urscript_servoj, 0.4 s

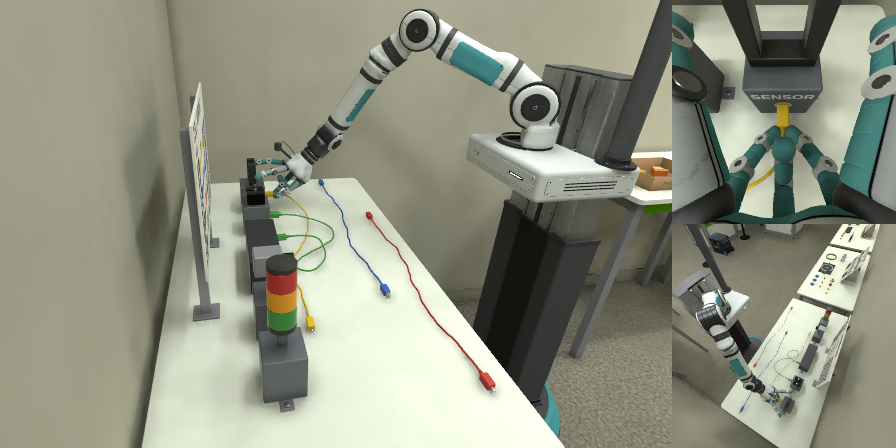R joints 34 58 90 105 24 11, 702 -320 53, 70 0 -72, -58 -59 -56, 84, tips 0 -119 127, 112 -36 129, 3 10 147, 12 -17 93, -13 0 148. Torso joints 795. Base. Camera 838 958 597, -23 -86 -46, -97 24 5
servoj([0.5985, 1.0116, 1.5730, 1.8373, 0.4184, 0.1960])
rq_move(119)
set_thumb([0.000, -0.119, 0.127])
set_index([0.112, -0.036, 0.129])
set_middle([0.003, 0.010, 0.147])
set_ring([0.012, -0.017, 0.093])
set_little([-0.013, 0.000, 0.148])
set_torso([0.795])
set_base([0.000, 0.000, 0.0000])

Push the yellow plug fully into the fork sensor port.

servoj([0.5993, 1.0121, 1.5757, 1.8738, 0.4323, 0.1571])
rq_move(125)
set_thumb([0.000, -0.118, 0.127])
set_index([0.112, -0.036, 0.130])
set_middle([0.002, -0.005, 0.140])
set_ring([0.012, -0.017, 0.094])
set_little([0.002, -0.003, 0.141])
set_base([0.000, 0.000, 0.0004])
